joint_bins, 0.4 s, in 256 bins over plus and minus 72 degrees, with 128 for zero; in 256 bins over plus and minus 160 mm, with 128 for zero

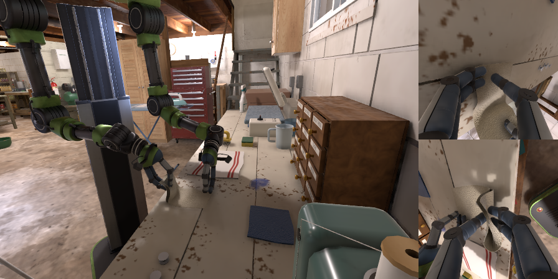R joints -34 -5 93 27 -25 151, 476 91 899, 30 33 -90, -63 -64 -44, 0, tips 0 -9 147, 12 8 148, -12 7 147. L joints 21 -2 79 80 -64 82, 536 217 862, 41 -40 -82, 58 -58 57, 8, tips 0 13 145, 12 -12 146, -12 -12 146. Torso joints 754. Camera 1137 -127 1278, -81 49 -31, 53 85 -5

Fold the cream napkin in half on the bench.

130 149 113 124 95 140 0 128 128 128 128 128 128 128 128 128 128 128 128 128 128 128 30 128 128 128 128 128 128 128 128 128 128
